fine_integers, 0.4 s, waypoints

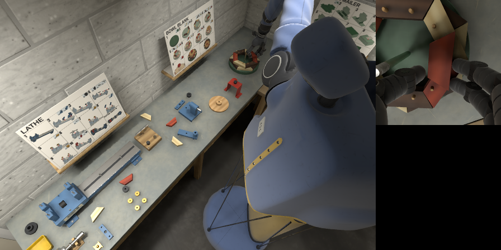R -9 -1015 938, 4 -7 -100, -89 -46 0, 36, tips 0 -30 176, 15 29 177, -15 27 177. Base. Camera 370 380 2106, 4 -53 -84, -100 -8 0
-860,-101485,93776,26426,-16171,1160,3557,0,-2991,17604,1517,2885,17746,-1517,2745,17651,0,0,0

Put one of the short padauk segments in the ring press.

-861,-101509,93911,26436,-16173,1204,3917,0,-2956,17599,1517,2861,17740,-1517,3384,17843,-8,-2,2
